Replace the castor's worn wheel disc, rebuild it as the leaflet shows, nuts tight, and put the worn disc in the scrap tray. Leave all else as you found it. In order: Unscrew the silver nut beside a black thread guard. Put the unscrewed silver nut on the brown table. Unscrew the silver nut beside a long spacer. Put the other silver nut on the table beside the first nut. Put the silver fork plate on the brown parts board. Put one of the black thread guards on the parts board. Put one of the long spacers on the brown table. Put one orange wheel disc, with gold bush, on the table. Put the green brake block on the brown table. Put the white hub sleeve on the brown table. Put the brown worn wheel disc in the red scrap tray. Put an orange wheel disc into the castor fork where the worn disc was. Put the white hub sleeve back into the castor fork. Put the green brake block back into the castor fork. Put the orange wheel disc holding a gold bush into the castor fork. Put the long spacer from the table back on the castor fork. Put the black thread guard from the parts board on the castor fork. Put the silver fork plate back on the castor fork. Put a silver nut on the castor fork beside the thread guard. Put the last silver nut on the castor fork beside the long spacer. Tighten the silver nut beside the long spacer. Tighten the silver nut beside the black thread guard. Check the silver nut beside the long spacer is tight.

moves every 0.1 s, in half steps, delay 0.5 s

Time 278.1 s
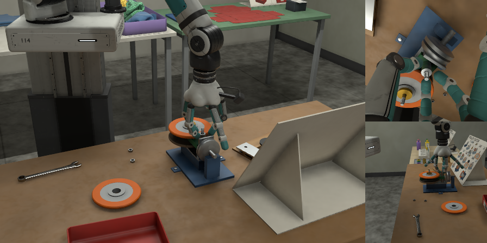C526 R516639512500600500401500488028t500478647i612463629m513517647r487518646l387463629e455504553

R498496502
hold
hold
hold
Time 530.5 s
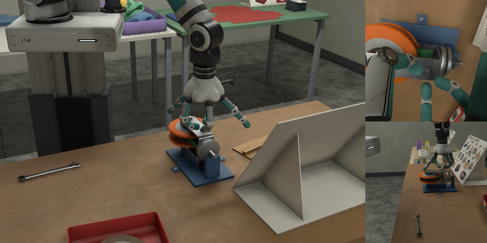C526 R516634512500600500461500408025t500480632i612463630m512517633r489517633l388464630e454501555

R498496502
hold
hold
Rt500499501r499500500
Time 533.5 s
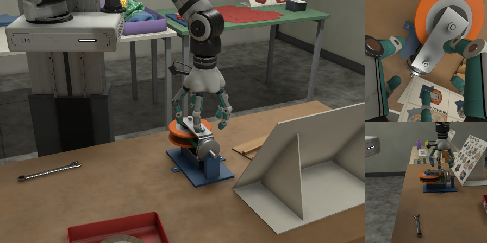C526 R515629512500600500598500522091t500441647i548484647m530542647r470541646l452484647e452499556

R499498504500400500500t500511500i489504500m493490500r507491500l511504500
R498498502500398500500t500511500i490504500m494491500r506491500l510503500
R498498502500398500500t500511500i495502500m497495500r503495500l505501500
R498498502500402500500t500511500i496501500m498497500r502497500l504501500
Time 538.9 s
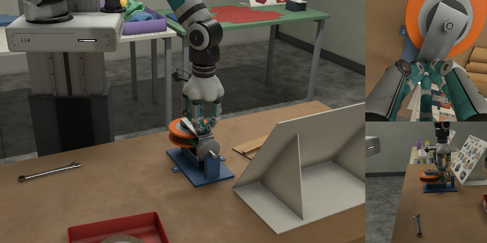C526 R515634512500600500594500467009t500488647i512496647m508511647r492510647l488496646e454501554

R497500504500608498500
R498500502500606498500
R498500502500606500500
R498500502500608500500
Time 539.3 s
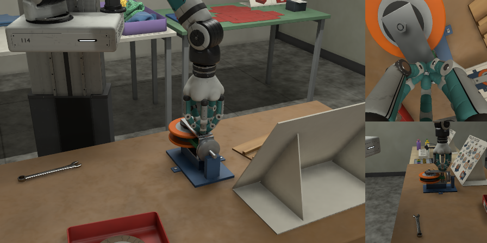C526 R515634512500600500542500409009t500488647i512496647m508511647r492510647l488496646e454502554

R498500502500608500500
R498500502500608500500
R500502502500608500500
R498500502500608500500
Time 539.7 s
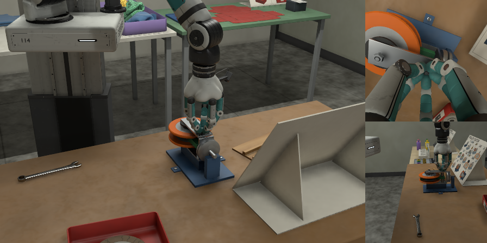C526 R515634512500600500465500406009t500488647i512496647m508510646r492510647l488497646e454502554

R498500502500596500500
R498502502500574500500
R498502502500548500500
hold
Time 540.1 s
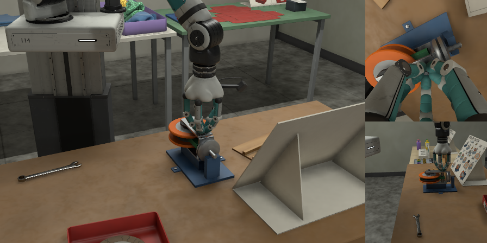C526 R516635512500600500408500461009t500488647i512496647m508510646r492510647l488497646e454502554

hold
hold
R498498502500500500500
hold
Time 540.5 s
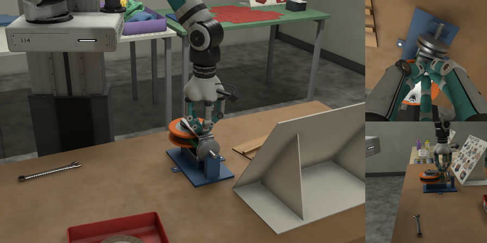C526 R516635512500600500403500523009t500488647i512496647m508511646r492510647l488497646e454502554

Ri490505494m494492495
hold
R498498502500500500500
hold
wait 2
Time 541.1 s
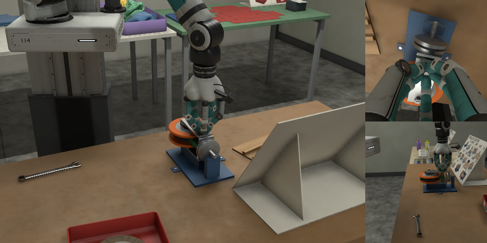C526 R516635512500600500404500528009t500488647i512496647m508511646r492510647l488497646e454502554

Rt500505497i493503495m496494496r505494496l505501497
Rt500501499i498501499m499498499r501498499l501500499
Rt500499500i501500500m500501500r500501500l499500500
Rm500501500r500501500
Rt500499500i501500500m501501500r500501500l499500500
Rr499501500
Rt500497500i503499500m502502500r498503500l497499500
Rt500493500i506498500m504505500r496505499l494498500
Rr497504499l494498500
Rm502502500l497498501
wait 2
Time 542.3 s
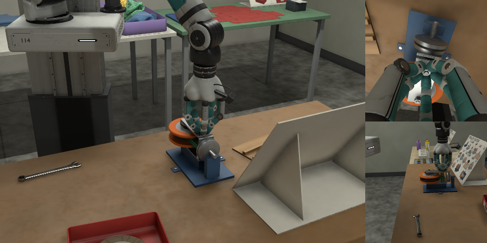C526 R516635512500600500404500528014t500486647i514496647m509513647r491513648l486496646e454502554

R498498502500494500500
R498498502498474500500
R497498504498450498500
R497498504500424498500
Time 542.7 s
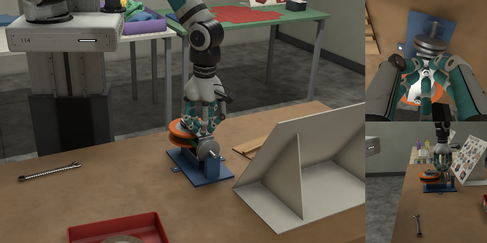C526 R516635512500600500404500528025t500479647i519494647m512517647r488517647l481494647e454502554

R498498502500404500500
R498498502500394500500
R498496502500392500500
R498496502500392500500
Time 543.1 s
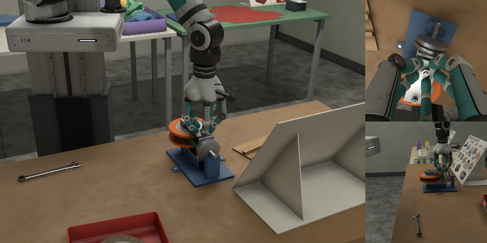C526 R516635512500600500400500509025t500479647i520494647m512516647r488517647l481494647e454502554

R498496502500392500500
R498498502500392500500
R498498502498394500500
R498498502498394500500
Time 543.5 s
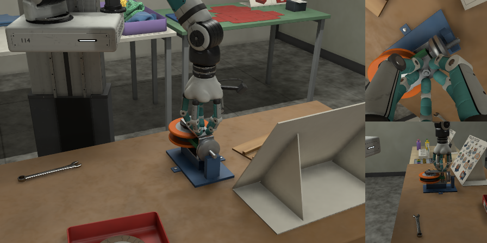C526 R515635512500600500421500439025t500479647i520494647m512516647r488517647l481494647e454502554

R500498502500392500500
R500498502500392500500
R498498502500392500500
R495496503500392500500
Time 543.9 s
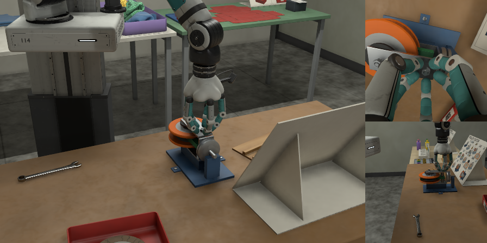C526 R515635512500600500489500401025t500479647i520494647m512516647r488517647l481494647e454502554

R495496503500392500500
R496496501500392500500
R498498502498394500500
R498498502498394500500
